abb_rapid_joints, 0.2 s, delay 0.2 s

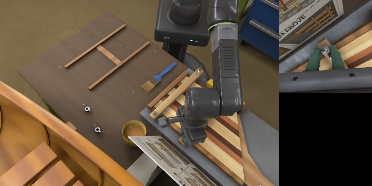R joints -8 55 56 0 69 74, 707 21 73, 0 0 -100, -92 -40 0, 21. Torso joints 447. Base. Camera 1040 -97 846, -52 -6 -85, -14 99 2
MoveAbsJ [-7.6,55.3,55.7,0.0,69.1,73.9], vmax, fine, tool0;
g_MoveTo 20.9;
Set_torso [447.4];
Set_base [0.0,0.0,0.0];

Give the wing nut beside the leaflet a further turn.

MoveAbsJ [-7.7,55.3,55.6,0.0,69.2,75.4], vmax, fine, tool0;
g_MoveTo 39.9;
Set_base [-0.1,-0.1,0.0];
